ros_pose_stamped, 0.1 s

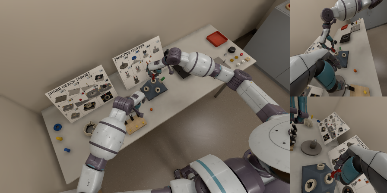R 807 104 180, 7 2 -100, 54 84 5, 8, tips 21 41 153, 34 67 154, 9 73 154. L 597 296 225, 0 0 -100, -70 72 0, 45, tips 21 -25 153, 33 -90 155, 9 -91 155. Base. Camera 208 386 1142, 42 -14 -90, -38 -93 -3
right_pose: {position: {x: 0.8073, y: 0.1036, z: 0.1798}, orientation: {x: 0.283, y: 0.958, z: 0.017, w: 0.031}}
right_gripper: {position: 0.0082}
right_thumb: {thumb_x: 0.0215, thumb_y: 0.0415, thumb_z: 0.1526}
right_index: {index_x: 0.0338, index_y: 0.0674, index_z: 0.1541}
right_middle: {middle_x: 0.0087, middle_y: 0.0727, middle_z: 0.1543}
left_pose: {position: {x: 0.5969, y: 0.2961, z: 0.2245}, orientation: {x: -0.375, y: 0.927, z: 0.000, w: 0.002}}
left_gripper: {position: 0.0448}
left_thumb: {thumb_x: 0.0212, thumb_y: -0.0251, thumb_z: 0.1534}
left_index: {index_x: 0.0331, index_y: -0.0899, index_z: 0.1550}
left_middle: {middle_x: 0.0091, middle_y: -0.0907, middle_z: 0.1546}
base: {forward: 0.0000, left: 0.0000, turn_left: 0.000}

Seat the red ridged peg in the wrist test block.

right_pose: {position: {x: 0.8043, y: 0.1022, z: 0.1738}, orientation: {x: 0.290, y: 0.956, z: 0.021, w: 0.030}}
right_gripper: {position: 0.0000}
right_thumb: {thumb_x: 0.0216, thumb_y: 0.0552, thumb_z: 0.1484}
right_index: {index_x: 0.0324, index_y: 0.0618, index_z: 0.1519}
right_middle: {middle_x: 0.0082, middle_y: 0.0637, middle_z: 0.1507}
left_pose: {position: {x: 0.5970, y: 0.2962, z: 0.2245}, orientation: {x: -0.375, y: 0.927, z: 0.000, w: 0.002}}
left_gripper: {position: 0.0452}
left_thumb: {thumb_x: 0.0211, thumb_y: -0.0252, thumb_z: 0.1534}
left_index: {index_x: 0.0331, index_y: -0.0901, index_z: 0.1550}
left_middle: {middle_x: 0.0091, middle_y: -0.0905, middle_z: 0.1546}
